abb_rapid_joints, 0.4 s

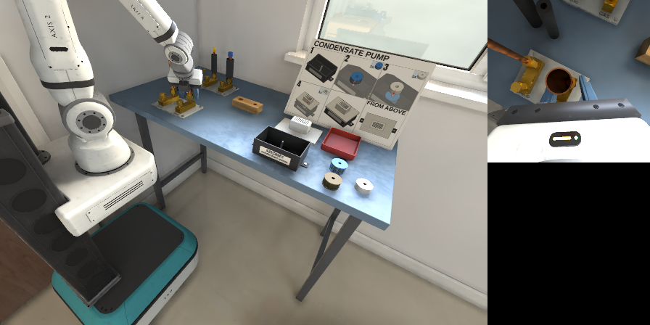R joints 20 -4 144 51 31 84, 413 -33 854, 42 28 -86, 54 -84 -1, 40. Torso joints 335. Camera -177 -624 1222, 67 36 -64, 54 -84 9
MoveAbsJ [20.0,-4.1,144.2,51.5,31.2,84.3], vmax, fine, tool0;
g_MoveTo 40.5;
Set_torso [334.9];

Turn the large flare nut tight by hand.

MoveAbsJ [22.3,-1.7,141.8,49.0,37.3,75.7], vmax, fine, tool0;
